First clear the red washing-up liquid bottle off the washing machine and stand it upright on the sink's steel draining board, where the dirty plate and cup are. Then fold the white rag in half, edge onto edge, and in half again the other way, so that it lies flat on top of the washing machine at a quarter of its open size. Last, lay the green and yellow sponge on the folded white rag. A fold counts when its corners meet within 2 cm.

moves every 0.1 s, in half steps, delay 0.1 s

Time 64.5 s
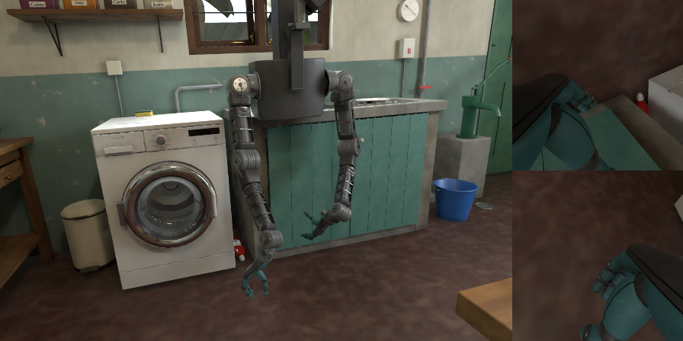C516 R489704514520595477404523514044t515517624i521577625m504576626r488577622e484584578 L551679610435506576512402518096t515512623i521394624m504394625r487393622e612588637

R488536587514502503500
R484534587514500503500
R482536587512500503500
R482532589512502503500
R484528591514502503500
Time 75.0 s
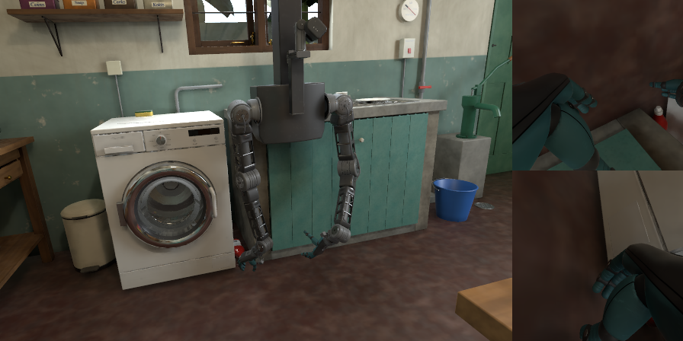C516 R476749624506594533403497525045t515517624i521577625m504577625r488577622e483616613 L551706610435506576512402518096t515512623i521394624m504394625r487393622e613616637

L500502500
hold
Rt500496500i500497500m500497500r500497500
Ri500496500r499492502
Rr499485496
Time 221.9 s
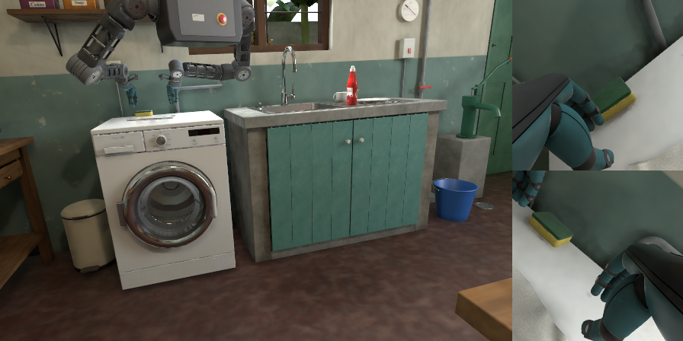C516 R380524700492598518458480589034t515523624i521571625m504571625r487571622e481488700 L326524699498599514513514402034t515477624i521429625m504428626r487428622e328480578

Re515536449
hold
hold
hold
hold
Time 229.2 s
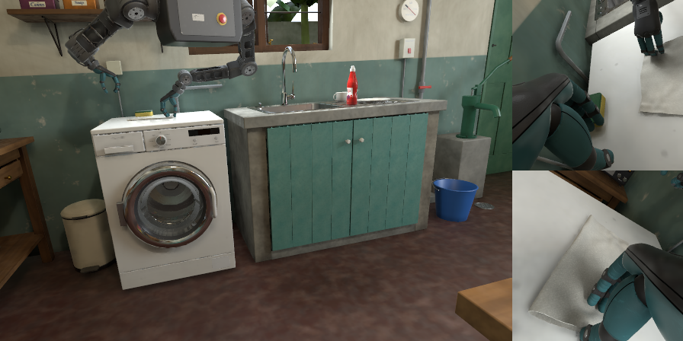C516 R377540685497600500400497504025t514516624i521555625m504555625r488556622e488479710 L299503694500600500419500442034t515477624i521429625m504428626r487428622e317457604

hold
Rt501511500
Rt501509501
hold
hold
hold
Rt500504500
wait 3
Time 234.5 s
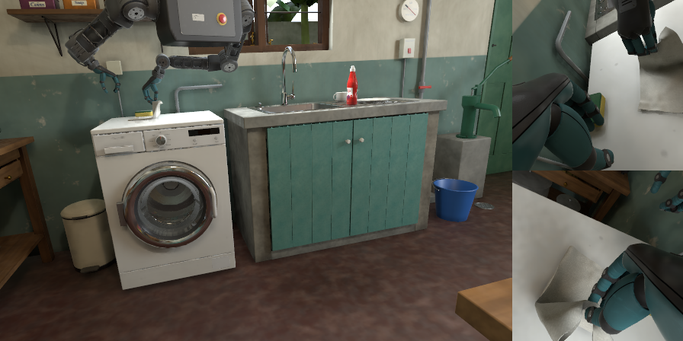C516 R356521685515599499401515508000t517538623i521554623m505549620r488550619e460472711 L299503694500600500419500442034t515477624i521429625m504428626r487428622e317457604

hold
hold
hold
hold
hold
R488504499498500492500
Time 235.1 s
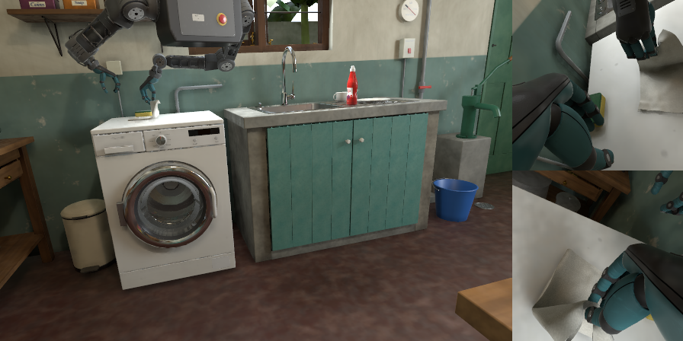C516 R355521685515599499402516508000t517538623i521554623m505549620r488550619e458471711 L299503694500600500419500442034t515477624i521429625m504428626r487428622e317457604

R477508499497500481500
R469510501498502479500
R470512503499502478500
R474516503499502478500
R472516499498502479500
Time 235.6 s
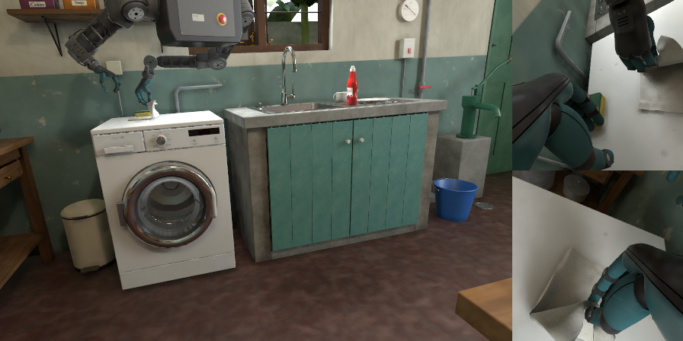C516 R349524685533594496406533509000t517538623i521554623m505549620r488550619e444467705 L299503694500600500419500442034t515477624i521429625m504428626r487428622e317457604

R474516498498502479500
R474516498499502480500e441470466
R477518499499500482500e444464467
R476522502499500485500e446464463
R475526500499502485500
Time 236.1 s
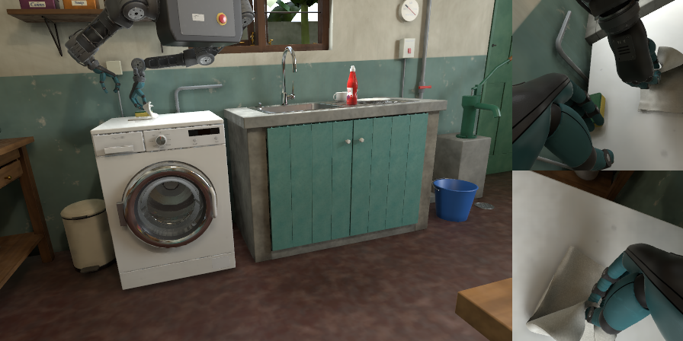C516 R343529685549587494414549509000t517538623i521554623m505549619r488550619e429460695 L299503694500600500419500442034t515477624i521429625m504428626r487428622e317457604

R475524500500502487500
R478524498500502491500
R485524501
R492518502
R498508501502500499500
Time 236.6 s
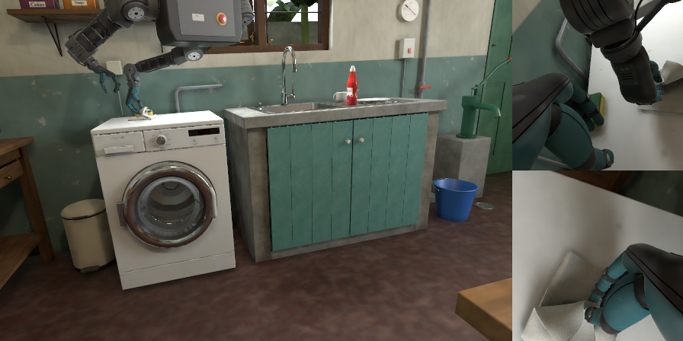C516 R339535684555583493417556510000t517538623i521554623m505549619r488550619e419456682 L299503694500600500419500442034t515477624i521429625m504428626r487428622e317457604

hold
R499500503500500500500
hold
R500500500
hold
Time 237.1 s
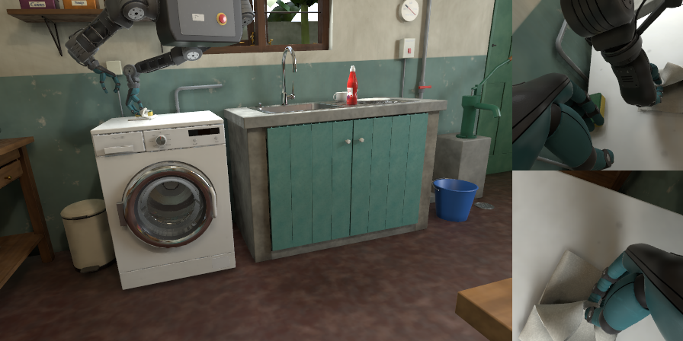C516 R339535685555583493418556510000t517538623i521554623m505549619r488550619e418456681 L299503694500600500419500442034t515477624i521429625m504428626r487428622e317457604

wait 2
Rt500504500i500507501m500509504r501507502
Rt499500501i499505500m500507503r501505501
Rt499499501i500505500m500507502r501505500
Rt499497501i500506501m500506501r500505500
Ri500508501m500507501r500506501
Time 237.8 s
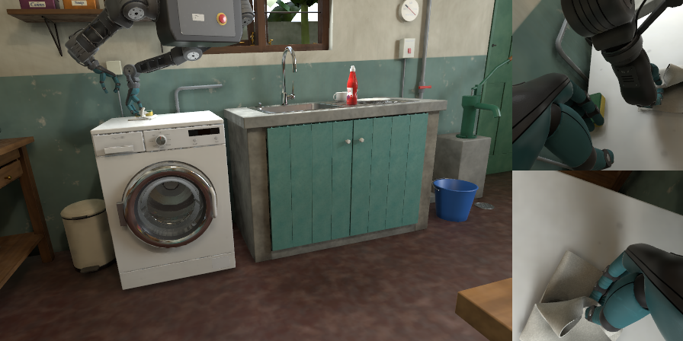C516 R339535685555583493418556510005t517538624i521560623m505557622r489556619e418456681 L299503694500600500419500442034t515477624i521429625m504428626r487428622e317457604

Ri500508501m500507502r500507501
Ri500507501m500507502r499507501
Ri500506501m500507502r499507501
Rm499507501r499507501
Rr500507501
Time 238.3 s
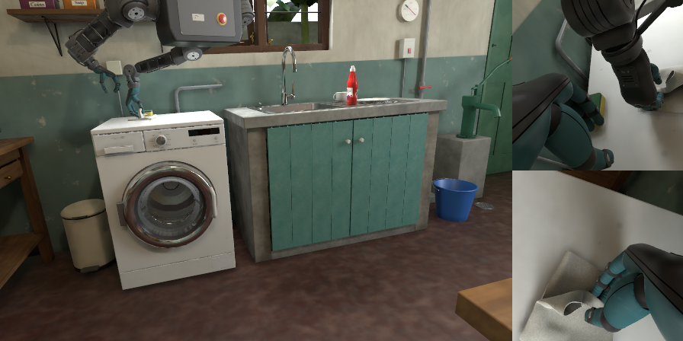C516 R339535685555583493418556510018t516537625i521571625m504569625r488567621e418456681 L299503694500600500419500442034t515477624i521429625m504428626r487428622e317457604

Rm500503500
hold
hold
hold
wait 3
R498500501500500509500
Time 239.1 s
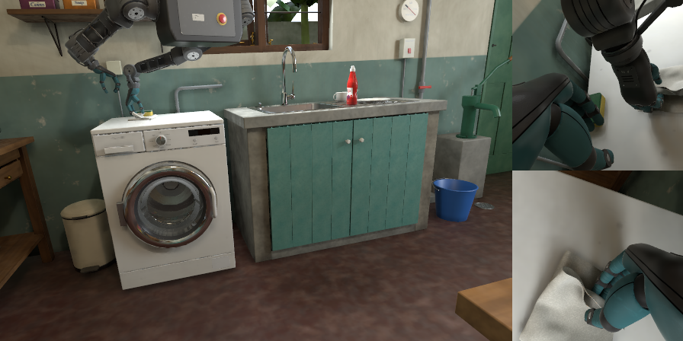C516 R339535685555583493418556510021t516536625i521572626m504573625r488573622e418456681 L299503694500600500419500442034t515477624i521429625m504428626r487428622e317457604

R501500502503500519500e542518561
R504502503503500523500
R502504499503500523500
R498504496502500524500
R497504499503500526500
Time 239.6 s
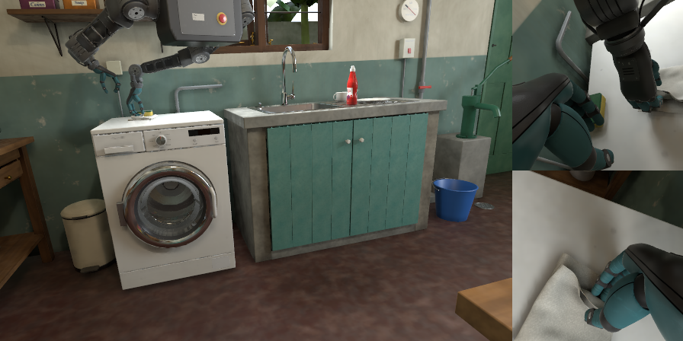C516 R338535685541591495409541511021t516536625i521572626m504573625r488573622e429461694 L299503694500600500419500442034t515477624i521429625m504428626r487428622e317457604

R498502501503500526500
R497504499503500523500
R495504498503500523500
R493504499502500524500
R491504500502500524500
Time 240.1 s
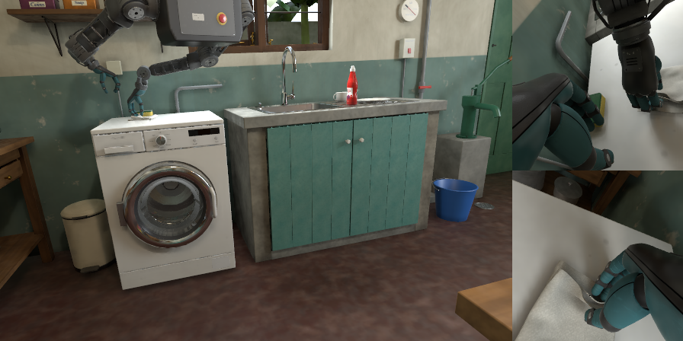C516 R336536685520598498403520512021t516536625i521572626m504573625r488573622e438466701 L299503694500600500419500442034t515477624i521429625m504428626r487428622e317457604

R490504499502500524500
R486502499502500521500
R482502501503500519500
R476502502502500517500
R471502502501500515500
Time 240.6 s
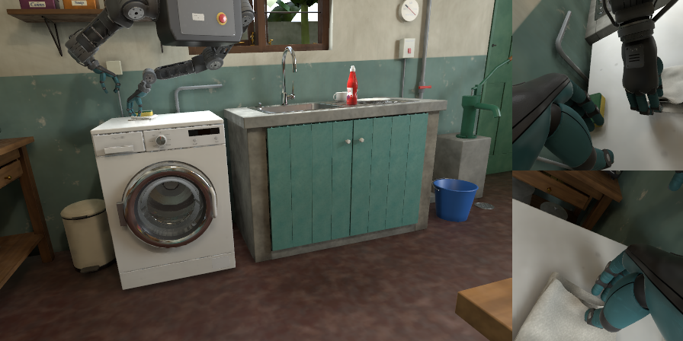C516 R332537685501600500401501512021t516536625i521572626m504573625r488573622e442469701 L299503694500600500419500442034t515477624i521429625m504428626r487428622e317457604

R470502500501500515500e492502493
R473504501501500515500
R485502501
hold
hold
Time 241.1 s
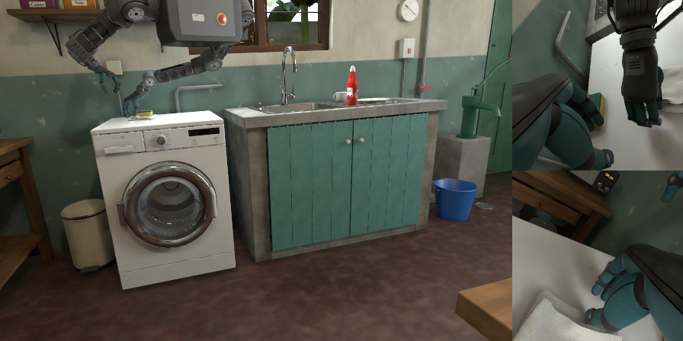C516 R326538685490600501401490512021t516536625i521572626m504573625r488573622e441470700 L299503694500600500419500442034t515477624i521429625m504428626r487428622e317457604

hold
Rt500501500i500507500m500506500r500507500
hold
Ri500506500m500506500r500506500
hold
hold
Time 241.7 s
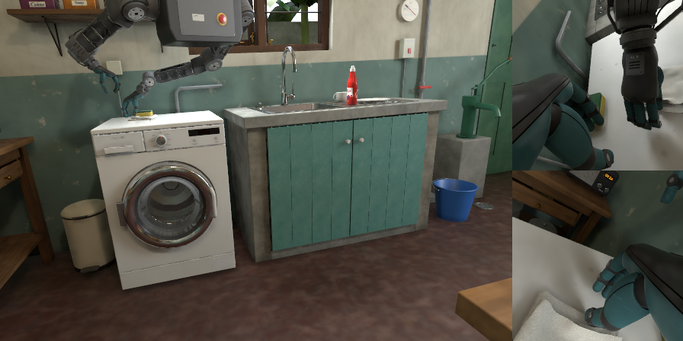C516 R326538685490599501401490512027t516537625i521580626m504580626r488580622e441470700 L299503694500600500419500442034t515477624i521429625m504428626r487428622e317457604

hold
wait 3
R503486501501500497500
R506476499500502496500
R510478497500500496500
R516490496499498494500
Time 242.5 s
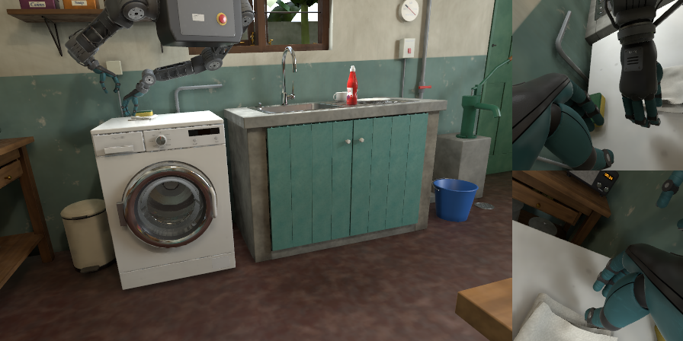C516 R327534685492600501401492512028t516537625i521580626m504580626r488581622e441469701 L299503694500600500419500442034t515477624i521429625m504428626r487428622e317457604

R524496494499496494500
R527498492500496496500
R532500492500496496500
R532502492499496494500
R527506495500496496500
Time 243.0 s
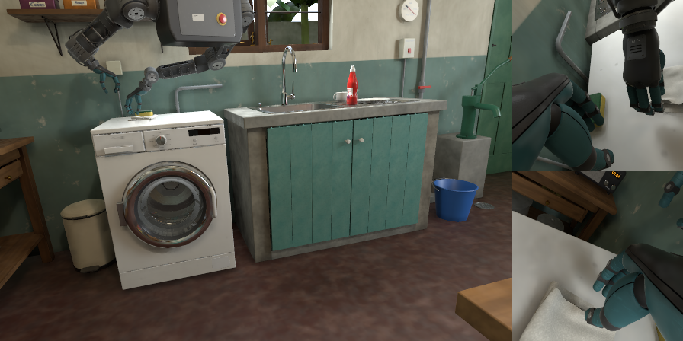C516 R334534683497600500400497509028t516537625i521580626m504580626r488581622e446469705 L299503694500600500419500442034t515477624i521429625m504428626r487428622e317457604

R521514498
R514522497499498498500
R508526498
R502516499
hold
